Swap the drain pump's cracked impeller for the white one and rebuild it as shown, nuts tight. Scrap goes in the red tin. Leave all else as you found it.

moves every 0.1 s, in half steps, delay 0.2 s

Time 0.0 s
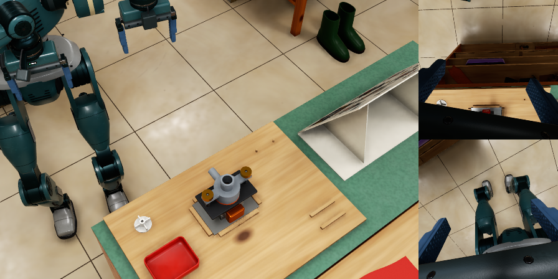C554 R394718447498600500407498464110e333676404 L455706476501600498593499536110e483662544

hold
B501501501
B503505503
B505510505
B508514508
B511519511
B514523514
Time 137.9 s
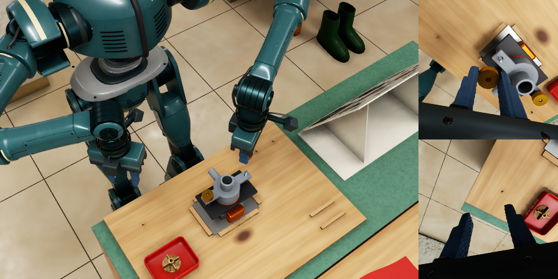C554 R444734393502600498598498480044e372690385 L515734410497600501462499408027e541660480

R500500500 L501514496
L503512499
L502508501
hold
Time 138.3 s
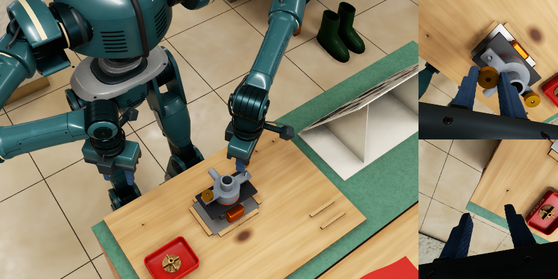C554 R442734394502600499598498480044e369690386 L514736407497600500462499408027e537661476

hold
hold
L500502500
L503504499
L504508500
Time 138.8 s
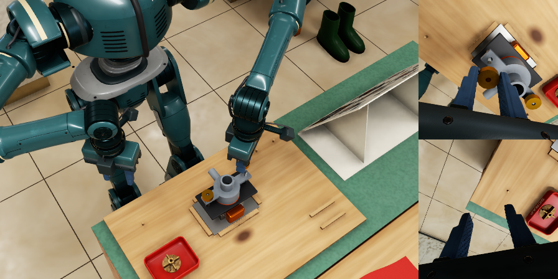C554 R442734394502600499598498480044e369690386 L514737407497600500462499408027e538662476

L505508498
L507508498501500498500
L505508498
L505510498
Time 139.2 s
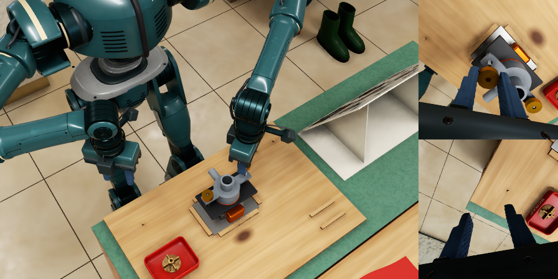C554 R442734394502600499598498480044e369690386 L515738407498600500462499408027e538663476

L505510498
L503510499
L501510498
L498510499
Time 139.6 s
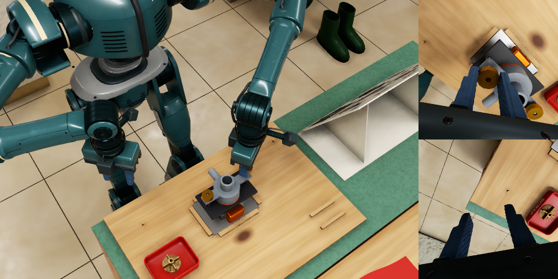C554 R442734394502600499598498480044e369690386 L517741406498600500462500408027e538664475

L500510500
L500510500
L500510500
L500510500
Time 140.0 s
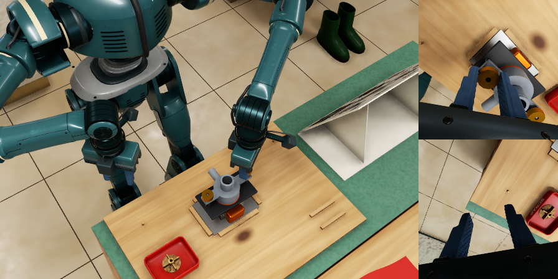C554 R442734394502600499598498480044e369690386 L517743406498600500462500408027e538665475

L500510500
L500506500
hold
hold
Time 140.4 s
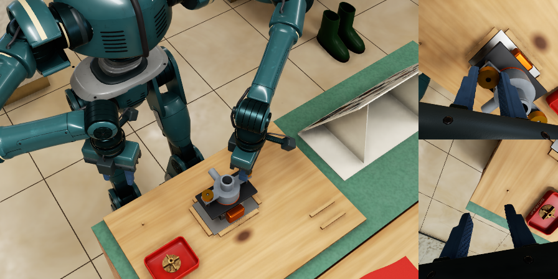C554 R442734394502600499598498480044e369690386 L516745406498600500462499408027e538666474

L500504500500542500500
L500504500500586500500
L500504500502606501500
L500504500502608501500
L500504500500606500500
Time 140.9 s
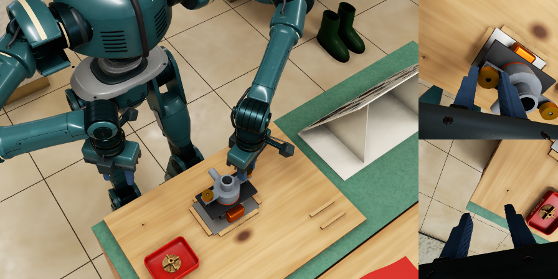C554 R442734394502600499598498480044e369690386 L516745406498600501436499423027e539668474

L500504500500606500500
L500504500500608500500e503508499
L500504500500608500500
L500504500500608500500
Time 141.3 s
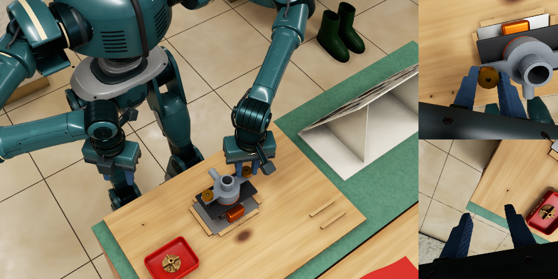C554 R442734394502600499598498480044e369690386 L516745405499600502400500491027e540671475

L501504498500606500500
L500504500500606500500
L500504500500606500500
L500504500500608500500
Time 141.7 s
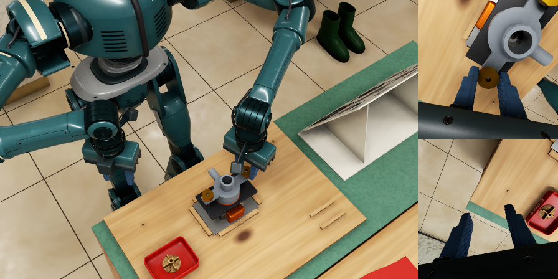C554 R442734394502600499598498480044e369690386 L515745406501600502430500571027e541674475

L500504500500608500500
L500504500500608500500e501508498
L500504500500606500500
L500506500500606500500
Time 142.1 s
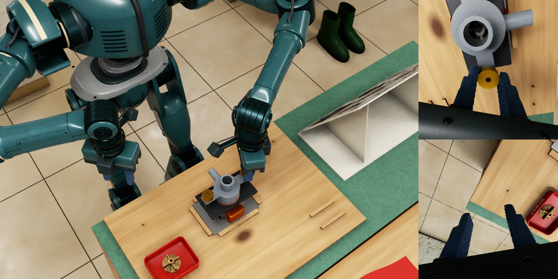C554 R442734394502600499598498480044e369690386 L515745406502600500501500600027e542676475

L500506500500606500500
L500506500500608500500
L500506500500608500500
L500506500500606500500e500502500
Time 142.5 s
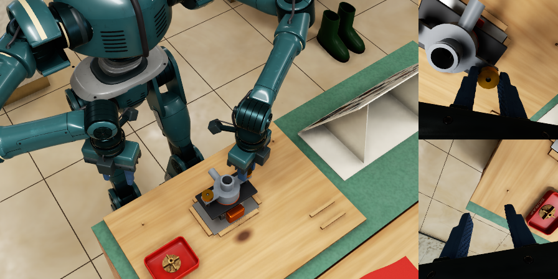C554 R442734394502600499598498480044e369690386 L515745407502600499564500577027e542678476

L500506500500600500500
L500506500500564500500
L500506500500524500500
hold
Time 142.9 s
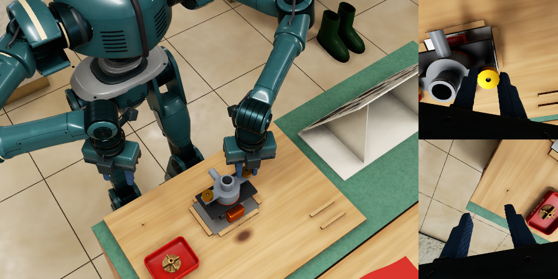C554 R442734394502600499598498480044e369690386 L515745407501600498599500510027e542679476

hold
L500500500
hold
hold
hold
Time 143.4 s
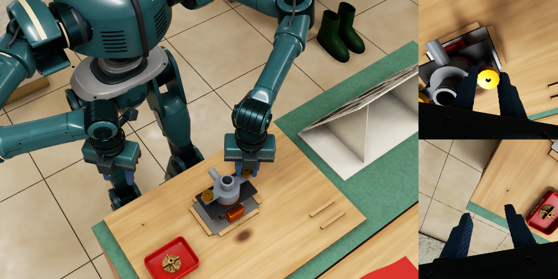C554 R442734394502600499598498480044e369690386 L516745407500600498600500500027e543679476

L500502500500496500514
L500506500500486500510
L500506500500450500500
L500502500500412500500
L500498500500394500500
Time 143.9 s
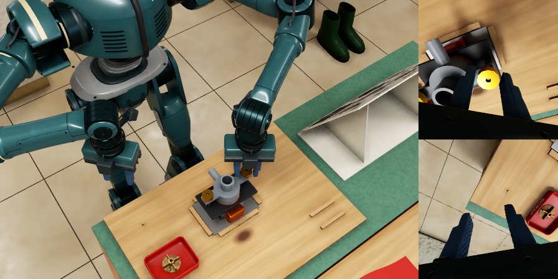C554 R442734394502600499598498480044e369690386 L515745407501600498600500504038e543679476

L500498500500390500500
L500500500500390500500e496486499
L500500500500390500500
L498500499500390500500
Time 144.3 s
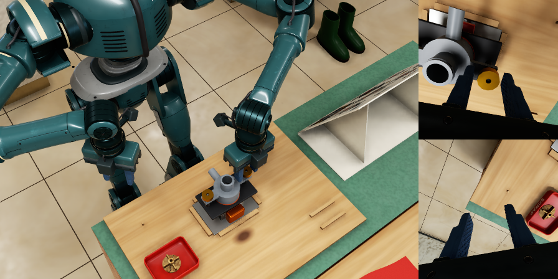C554 R442734394502600499598498480044e369690386 L515745407502600499572499569037e542678475

L500500500500390500500
L500500500500390500500
L500500500500390500500
L500500500500390500500
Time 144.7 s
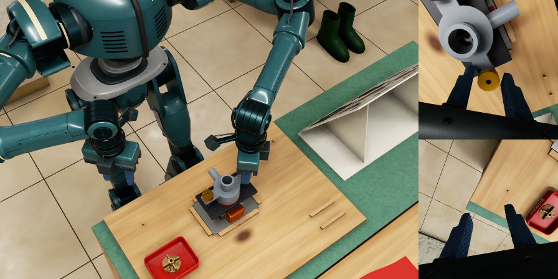C554 R442734394502600499598498480044e369690386 L515745406502600501498499600037e542676475

L500498500500390500500e494482498
L500498500500390500500
L500498500500390500500
L500500500500390500500
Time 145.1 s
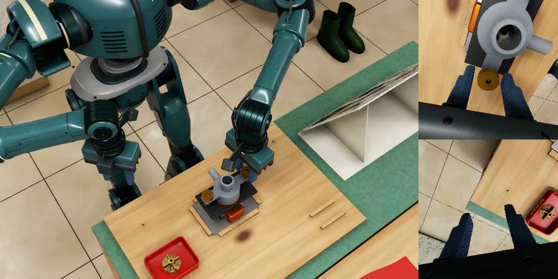C554 R442734394502600499598498480044e369690386 L515745405501600502426499567037e541674475

L500500500500390500500
L500500500501390498500
L500500500501390498500
L500500500500390500500e491480496
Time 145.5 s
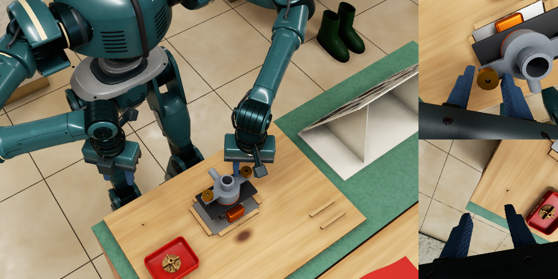C554 R442734394502600499598498480044e369690386 L516745405499600502400499492037e540671475

L500500500500390500500
L500500500500390500500
L502502501500390500500
L500500500500392500500
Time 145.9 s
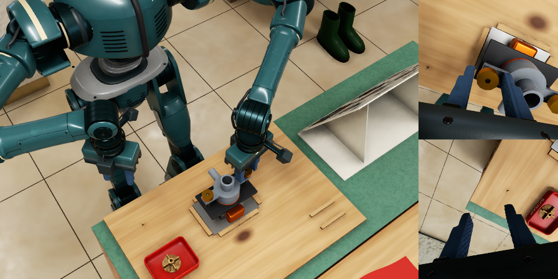C554 R442734394502600499598498480044e369690386 L516745406498600501446500416037e538667474

L500498500500390500500
L500500500501390498500
L500500500500398500482
L500500500500432500500
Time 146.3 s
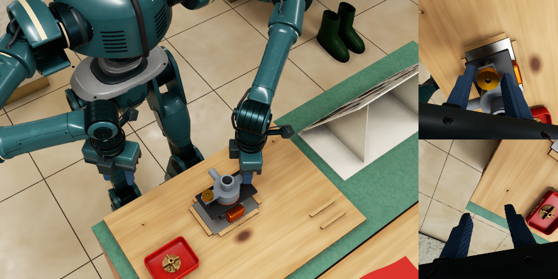C554 R442734394502600499598498480044e369690386 L517745406498600499515500401037e537664474

L500500500500478500500
L501500498500538500500e500500500
L501500498500586500500
L501500498500608500500
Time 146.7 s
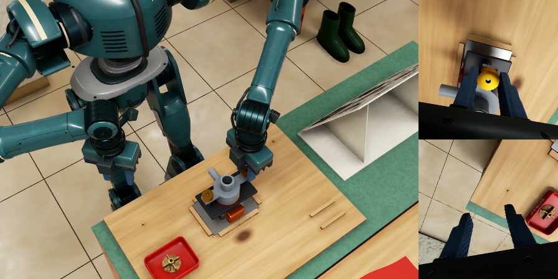C554 R442734394502600499598498480044e369690386 L516745407499600499560500420027e535662473

L500500500500612500490
L500500500500614500500
L500500500500614500500
L501500498500612500500
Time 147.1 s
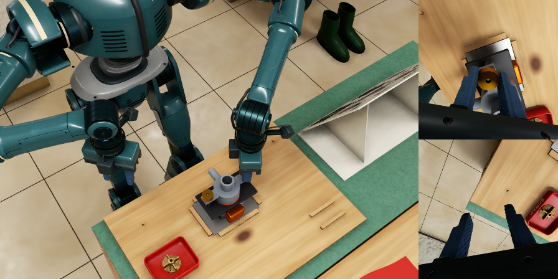C554 R442734394502600499598498480044e369690386 L517745406498600500482500402027e538666474

L501500498500612500500
L501500498500612500500
L501500498500614500500
L501500498500612500500e504510501
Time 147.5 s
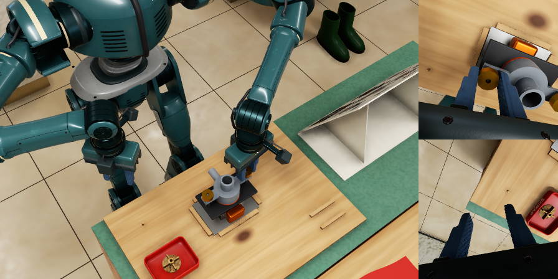C554 R442734394502600499598498480044e369690386 L516745406499600501421500439027e539669474

L501500498500612500500
L500500500500612500500
L500500500500612500500
L501500498502614501500
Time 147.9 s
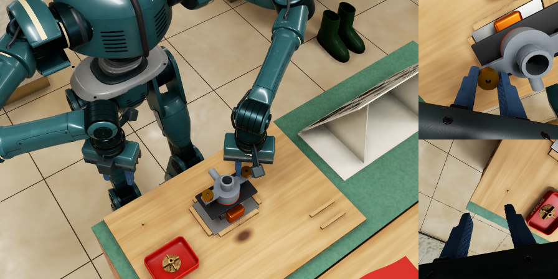C554 R442734394502600499598498480044e369690386 L516745405500600502402500518027e540672475

L501500498502614501500
L501500498500612500500e502506501
L501500498499612502500
L501500498500612500500
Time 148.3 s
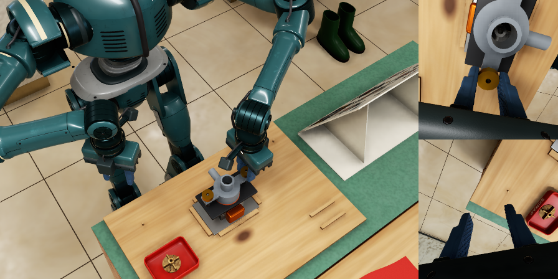C554 R442734394502600498598498480044e369690386 L515745406502600502448499585027e541675475

L500500500500614500500
L503500499500612500500
L503500499500612500500
L501500498500612500500e500502500
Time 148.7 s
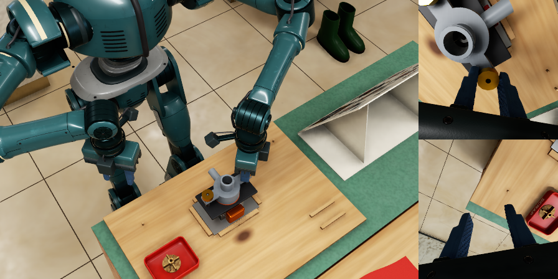C554 R442734394502600499598498480044e369690386 L515745406502600500528499596027e542677475

L500500500500614500500
L500500500500612500500
L500500500500606500500
L500500500500566500500
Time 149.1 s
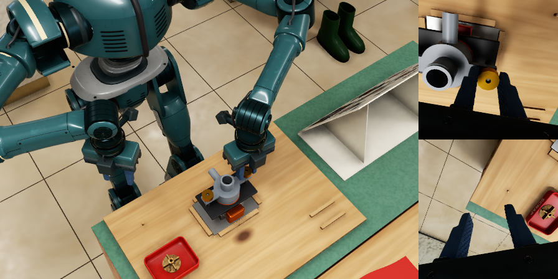C554 R442734394502600499598498480044e369690386 L515745407502600498590499543027e543678476

L500500500500524500500
hold
hold
L500500500500496500515
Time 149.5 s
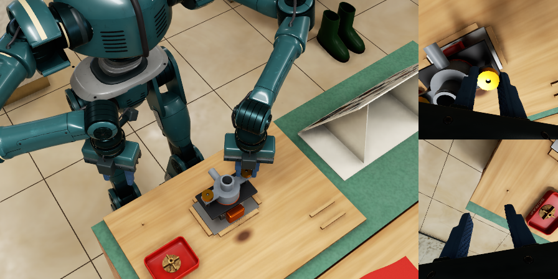C554 R442734394502600499598498480044e369690386 L516745407500600498600499494027e543680476

L500500500500486500511
L500500500500448500500
L500500500500410500500
L500500500500392500500e496486499
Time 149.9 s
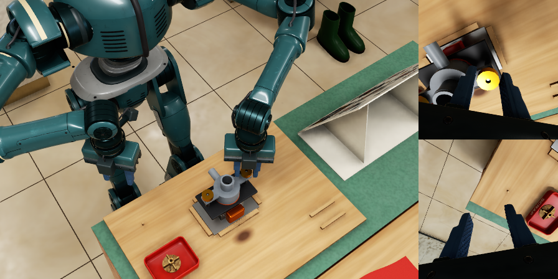C554 R442734394502600499598498480044e369690386 L516745407501600498600499499037e543680476

L500500500500390500500
L500500500500390500500
L500500500500388500500
L500500500500388500500
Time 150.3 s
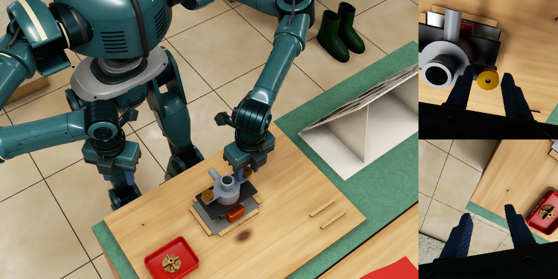C554 R442734394502600499598498480044e369690386 L515745407502600499575499566038e542678476

L498500499500390500500
L498500499500390500500
L500498500500388500500e496486499
L500498500500388500500
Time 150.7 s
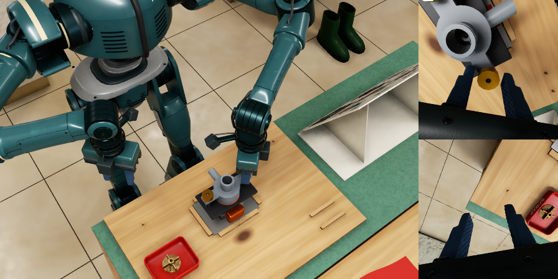C554 R442734394502600499598498480044e369690386 L515745406502600501503499600038e542676475

L500500500500388500500
L500502500500390500500
L500500500500390500500e496484500
L500500500500390500500
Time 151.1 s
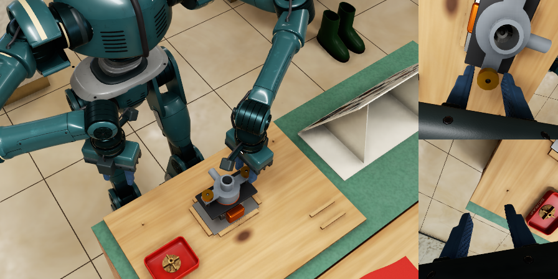C554 R442734394502600499598498480044e369690386 L515745405501600502428499569038e541674475

L500498500498388499500
L500500500500388500500
L500500500500390500500
L500500500500390500500
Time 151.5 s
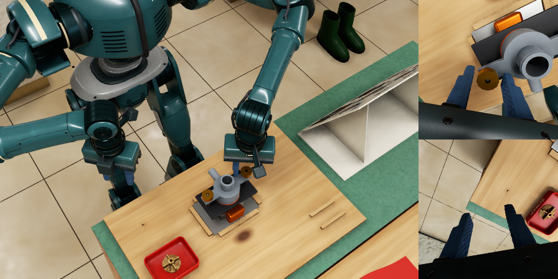C554 R442734394502600499598498480044e369690386 L516745405499600502400499494038e540671475

L500500500501390498500e489480496
L500500500500388500500
L500498500500388500500
L500500500500390500500
